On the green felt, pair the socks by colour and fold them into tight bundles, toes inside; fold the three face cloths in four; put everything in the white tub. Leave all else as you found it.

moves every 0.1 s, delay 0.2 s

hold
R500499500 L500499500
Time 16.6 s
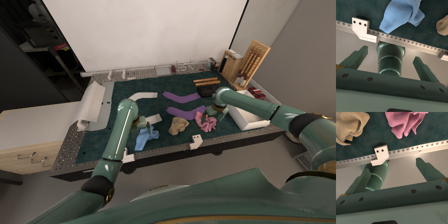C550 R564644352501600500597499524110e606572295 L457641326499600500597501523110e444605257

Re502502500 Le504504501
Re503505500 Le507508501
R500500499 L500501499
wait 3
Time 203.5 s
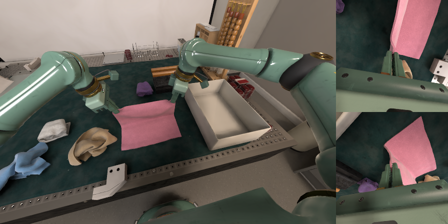C550 R503591341473596503490500401004e586538314 L444591324521596518528512405004e386561265

R505510479507497500500 L504510480505500502500
R505512480507499500500 L504512480505499502500
R505513481506500501500 L504514480506499503500
R505515482506501501500 L504516481506499503500
R505517482506501501500 L504517482506499503500
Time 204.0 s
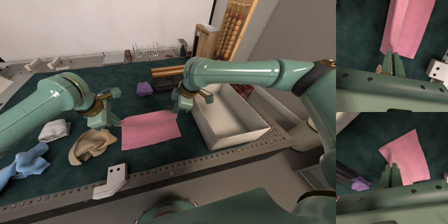C550 R506597330472595514495513401004e593542311 L447597313517594528528523407004e382565258

R504517483506501500500 L504516482506499503500
R504517483506501500500 L504516483505500502500
R503517484505500500500 L503517485504500502500
R504517486505500500500 L503517487504499502500
R504517487504501500500 L504517488504499502500
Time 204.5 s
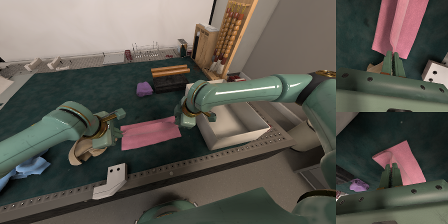C550 R508606322471593524493523403004e596548309 L449606305512592537528533410004e380572251

R504517488504501500500 L504517488504499502500
R503517490504501500500 L503517489503499502500
R503515492 L502516491503500502500e503515489
R503509495502500500500 L501510495
hold
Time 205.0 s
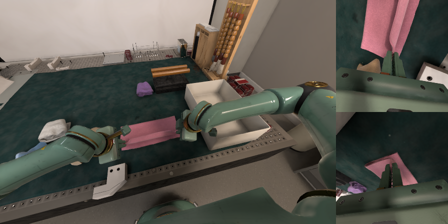C550 R509615316471591531492530405004e596555307 L450615299509590543528539412004e382579245

R500500499
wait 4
L499500500
hold
hold
hold
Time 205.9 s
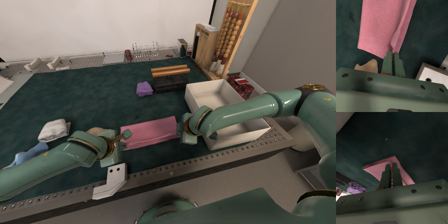C550 R510615315471590532492531405004e596555307 L450616299509590544528540413004e382580244

R501504497 L500503497
R502506495500500500510 L500505494500500500514
R503505493499500500500 L501504493500500500510
R503502493499500500514 L501501492499500500522
R503501493499500500500 L501500492
R503499494498500499500 L501499493498500500500
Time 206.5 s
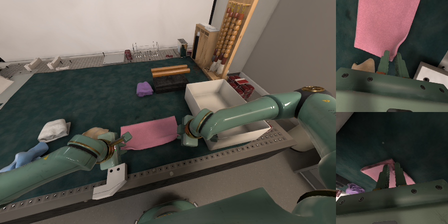C550 R511617313471591531492530405027e597557306 L451618296509590543528539412016e382581243

R503493494497500498500 L500494493497500500500
R503486495497500497500 L499487493496500501500
R504481495496500495500 L498480494494500502500
R504478495495500494500 L497477494493500502500
R501478497494501495500 L494477495492498502500
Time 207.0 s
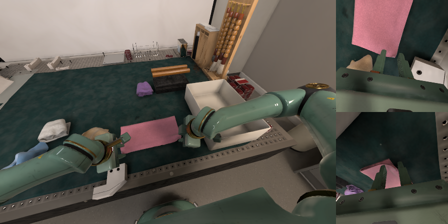C550 R512613310475593526493526404027e597553307 L450613293508592538527534410029e381577246

R498481500493503495505 L491479495491497501503
R496483503492506495500 L487480495490495501500
R493483505492508494500 L483480495490492500503
R490482507491510495500 L480480494490489500500
R488483508491512495500 L478480493489488500504
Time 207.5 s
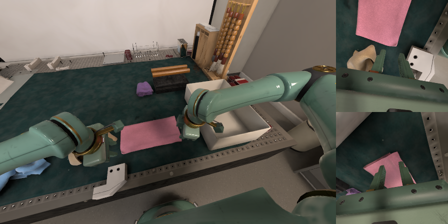C550 R511603311485598516488514402032e590542312 L445602290504597523533521408035e377564252

R487485508492513495500 L477481492490487500500
R485487508492514495500 L476482492490486500503
R484489508493515496505 L475483491491486501500
R483491508495515496503 L475483491493486501503
R483494507497514497500 L476484492495487501500
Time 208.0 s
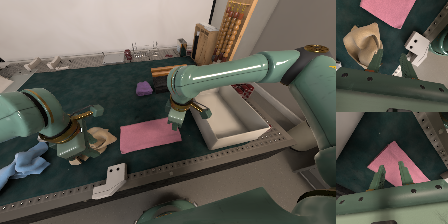C550 R504596315496600503465501406036e578533317 L433592286501600506554505416042e371551248

R483495505498514498500 L476486492497488500503
R484498504499513499500 L477488494498489500500
R483499502500513500500 L478488495499490500500
R482500501500513501506 L479488494500491501500
R481500501500513501504 L479489493500491501505
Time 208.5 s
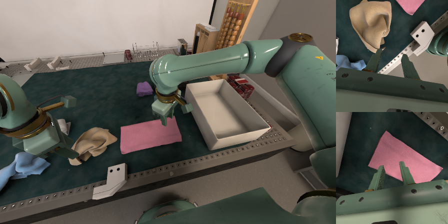C550 R495594318500600499443500418035e567529318 L421585282500600501571501430048e366543237

R479500501500513500500 L478490493500491500500
R476499500500513500500 L477490494500491500503
R474499498501514500500 L476490493500491500500
R474499497501514500505 L476491493500491500500
R473499498500514500500 L477491493500491500500
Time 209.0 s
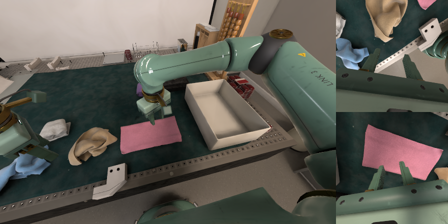C550 R484594318500600499425499434039e555528319 L409580279499600501582501442056e363539225

R472499498500514501500e472494496 L477491494500491501504
R471500497501514501500 L477492494499491501500
R472500496501513501500 L477494494499492500500
R481499497500509500500 L485497495500495500500
R493499499500503500504
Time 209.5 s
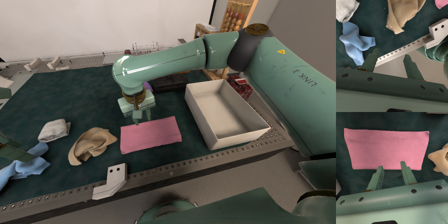C550 R469594316499600500411499455040e540525316 L397576276499600501590501456060e362537215

hold
L501499500
R500500500500500500497
hold
hold
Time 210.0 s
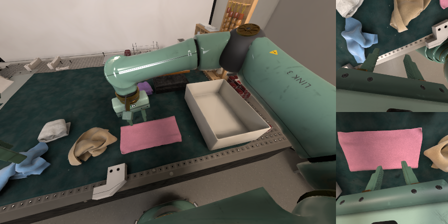C550 R467594316500600500409499458042e538525316 L395576275499600501590501457060e362537213

R501499499
hold
R498501499
R486512495501503499500
R473523489501507497500
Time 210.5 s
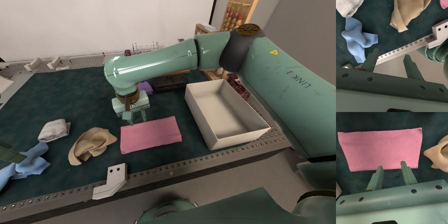C550 R467594316500600500409500458041e538525316 L395576275499600501590501457060e362537214

R467528487502508496500
R468527488502507496500
R473525490502506497500
R478524491501505498500
R485521493501504498500
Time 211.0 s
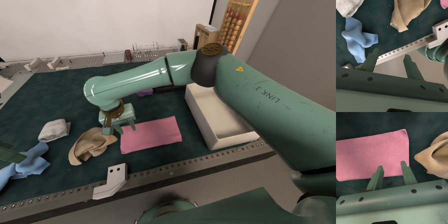C550 R454606311506600501405506468041e522532311 L395576275499600501590501457060e362537214

R491518495501503498500
R496515498
R499513499501500499500e496506496
R501512499501500499500e496504497
R501511499
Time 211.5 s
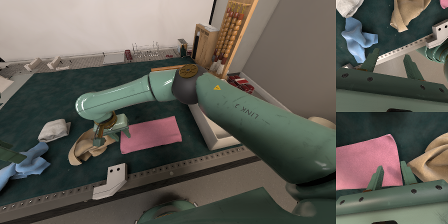C550 R448616309510600502404510473041e511540304 L395576275499600501590501457060e362537214

R500509500
R501507500
R501504500
hold
hold
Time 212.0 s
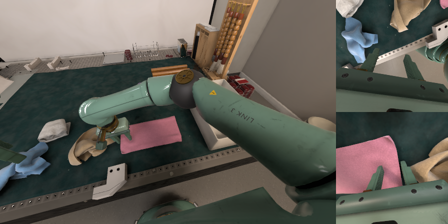C550 R448620309510599503404511473042e510542303 L395575275499600501590501457060e362537214

R503502500500500500490
R504502501500500500490
R506502501500500500490
R505502501500500501490
R505502501500500501490
R504502501499500501490
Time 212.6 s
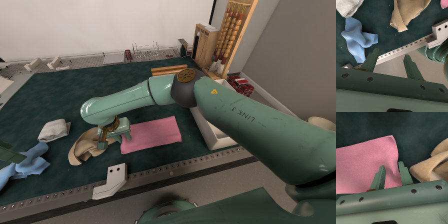C550 R449620309510599503404510473031e512542305 L395575275499600501590501457060e362537214

R503503501499500501490
R502503500500500500491
R502503500500500500493
R501503500500500501494
R501503500499500501495
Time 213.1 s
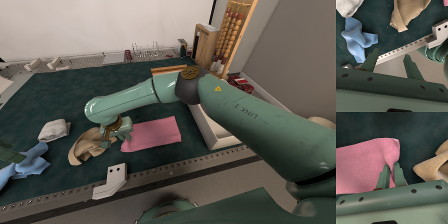C550 R451620310510599503404510473011e513541306 L395575275499600501590502457060e361537214

R500502500499500501495
R500502500500500500495
hold
hold
R503495500499499502500
